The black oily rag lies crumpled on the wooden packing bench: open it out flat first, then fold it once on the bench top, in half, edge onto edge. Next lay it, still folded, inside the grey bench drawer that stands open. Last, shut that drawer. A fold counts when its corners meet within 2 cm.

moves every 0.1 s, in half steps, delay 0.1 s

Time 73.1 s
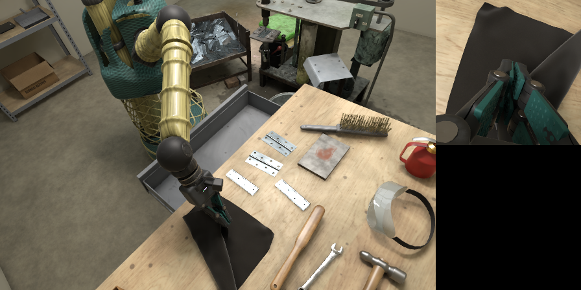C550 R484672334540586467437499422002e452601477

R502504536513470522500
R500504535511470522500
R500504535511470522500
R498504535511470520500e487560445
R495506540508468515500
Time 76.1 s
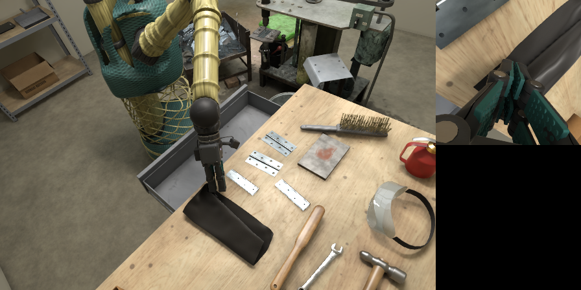C550 R480677362503581441496441419002e478596511

R498520490481504506500
R500508498483502506500
R498496509486502503500
R498492511490502502500
R500492508494500501500
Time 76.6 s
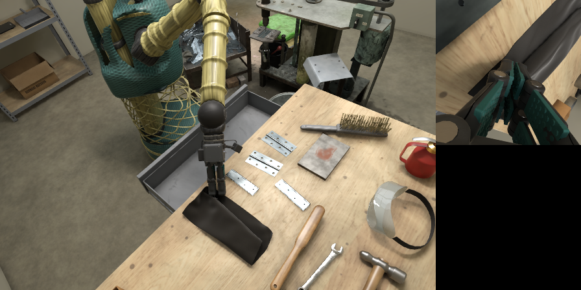C550 R479680360498571430497430429002e483598516

hold
hold
hold
hold
hold
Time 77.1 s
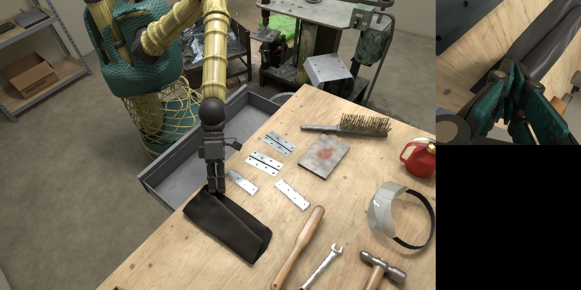C550 R479680361497570428497428430002e483599516

R497490507
R496490507
R495490505
R494494501
hold
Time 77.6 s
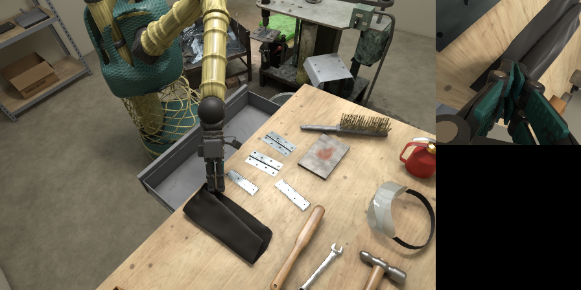C550 R479678362497569428497428431002e483598516

hold
hold
hold
hold
hold
R494498499
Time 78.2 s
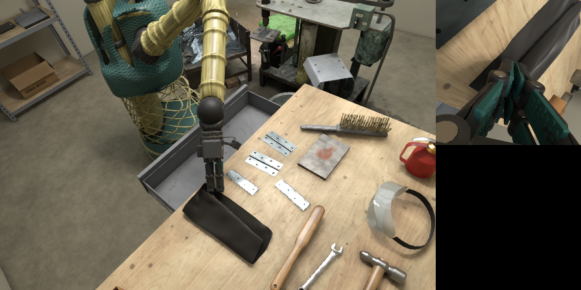C550 R478678361497570428497428430002e483598516

R491500496
R488500494
R491500496
hold
R498498500
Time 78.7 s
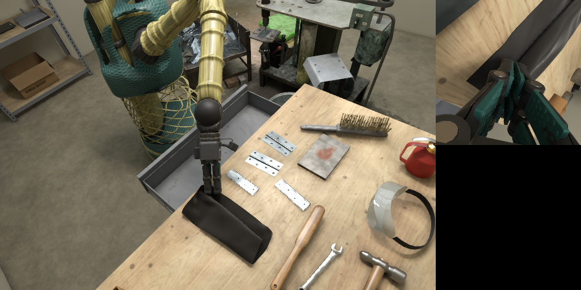C550 R476679360497570428497428430002e481597515

hold
hold
hold
hold
R500500502
R500502500
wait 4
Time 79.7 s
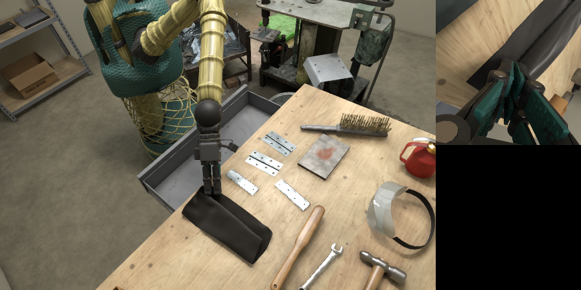C550 R476679360497570428497428430002e481598514

R499496502500500500510
R499494504
R499492504
R499492504500500500503
R501492504
R502488508
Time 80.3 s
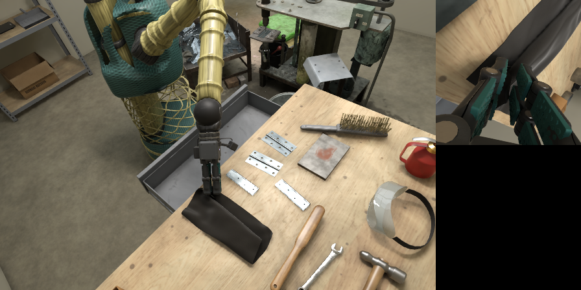C550 R476678360497570428497428430016e481597515

R501478514
R501468520500500498505
R505460519499502496500
R511456512502504489500
R519458495504508481500
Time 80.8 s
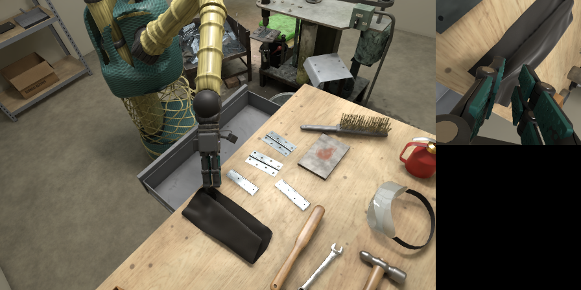C550 R477671364498570428495428431021e481594521

R522464480504512472505
R526470471505512468500
R528470471504512466500
R528470469504512466503e468486466
R527474467504512466505
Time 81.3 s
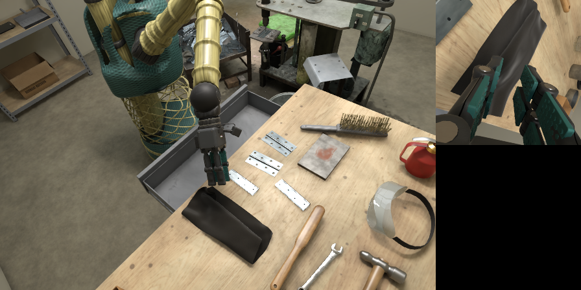C550 R484662358510572431468437429028e475591514

R528484463504512466500
R528490461505512468500
R527498457506512472500
R526504455506512474500
R526512453506512474503
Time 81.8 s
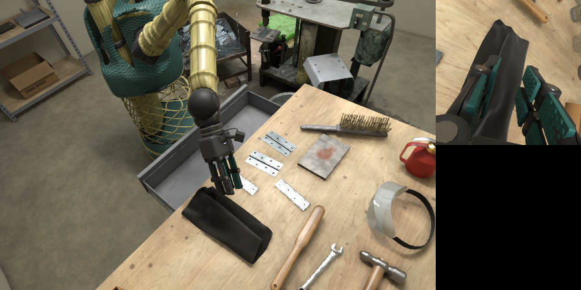C550 R492659347523571433444454431031e471595502

R526514451506512472504
R524516451506512472500
R524516451506512474500
R524516453504512474500
R523514456505510476500
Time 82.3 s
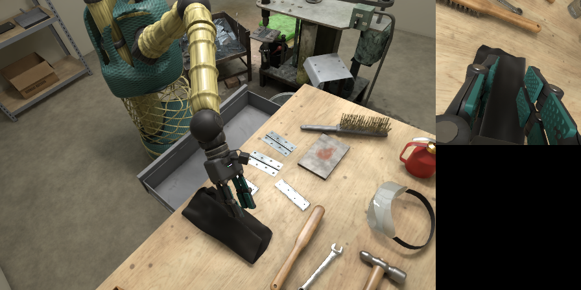C550 R499664333532569435427475437035e467604488

R518510463505510478503e477528454
R516506472504508481500
R512500483500506484500
R510496491501506487500
R506492501500504492500
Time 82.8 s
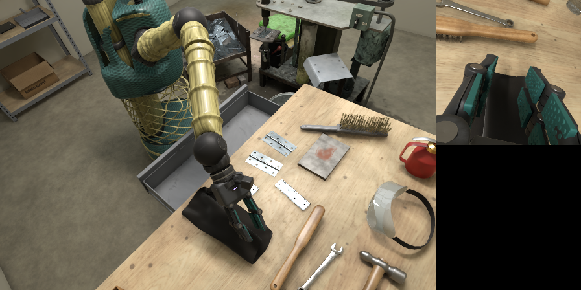C550 R503668322539566435419490442038e464607481

R505488505499502494500
hold
R501488514
hold
hold
